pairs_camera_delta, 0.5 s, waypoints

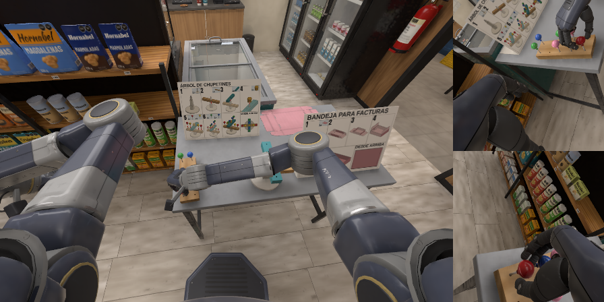R -182 159 663, -1 61 79, -83 -45 34, 28, tips 15 25 124, 23 68 126, 6 66 125, -10 40 66, -21 39 60. L -437 126 531, 0 62 79, -55 66 -52, 96, tips 15 12 123, 21 -106 124, 4 -106 125, -13 -107 122, -28 -104 102. Base. Head 0 52. Camera 1518, 0 -61 -79

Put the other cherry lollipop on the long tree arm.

R: position x=+0 y=+0 z=+0 rotation rx=+0.1 ry=+0.0 rz=+0.1 grip=-7 thumb thumb_x=+0 thumb_y=+4 thumb_z=-1 index index_x=+0 index_y=-3 index_z=+0 middle middle_x=+0 middle_y=-3 middle_z=-1 ring ring_x=+0 ring_y=+1 ring_z=-2 little little_x=+0 little_y=+0 little_z=-2 | L: position x=+0 y=+0 z=+0 thumb thumb_x=+0 thumb_y=+0 thumb_z=+0 | base forward=+0 left=+0 turn_left=+0.0
